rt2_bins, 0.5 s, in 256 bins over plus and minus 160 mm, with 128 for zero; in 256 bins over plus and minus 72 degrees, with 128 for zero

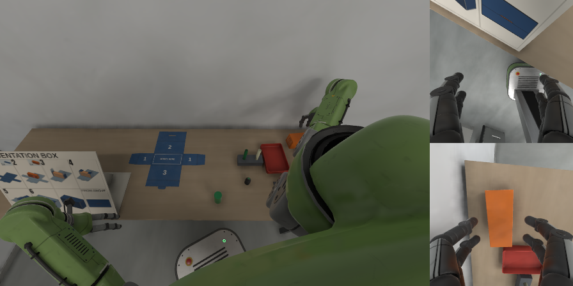R 338 -673 101, 1 0 -100, -94 35 0, 80, tips 18 -48 147, 18 48 146, -18 48 147, -18 -48 146. L 344 311 91, 0 0 -100, 0 -100 0, 126, tips 18 74 147, 18 -74 147, -18 -74 147, -18 74 147. Base. Camera 91 -34 749, 51 -25 -83, -45 -89 0

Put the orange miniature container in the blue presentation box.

0 129 128 127 128 128 128 92 128 128 128 128 128 128 128 128 128 128 128 128 129 128 127 128 128 128 0 128 128 128 128 128 128 128 128 128 128 128 128 128 128 128
